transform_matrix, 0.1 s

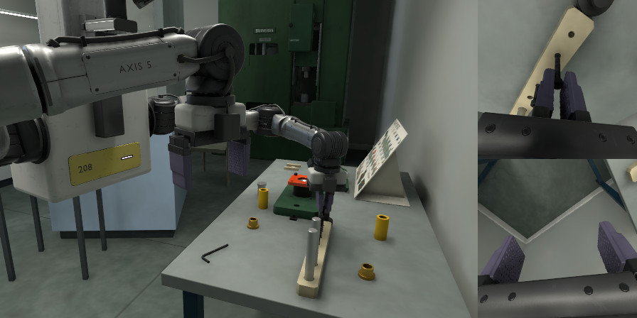R 504 -126 1138, 0 0 -100, 30 96 0, 94. L 544 346 927, 0 0 -100, 85 52 0, 12. Base. Camera 791 -517 1288, -50 82 -26, 85 52 1
right matrix: -0.955 0.297 0.002 0.504 0.297 0.955 -0.001 -0.126 -0.002 0.000 -1.000 1.138; gripper: 0.094
left matrix: -0.521 0.853 -0.005 0.544 0.853 0.521 -0.001 0.346 0.001 -0.005 -1.000 0.927; gripper: 0.012
base: 0.000 0.000 0.000

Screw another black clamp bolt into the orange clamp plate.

right matrix: -0.955 0.297 0.002 0.504 0.297 0.955 -0.001 -0.125 -0.002 0.000 -1.000 1.138
left matrix: -0.638 0.770 -0.005 0.538 0.770 0.638 -0.002 0.359 0.002 -0.005 -1.000 0.963; gripper: 0.000
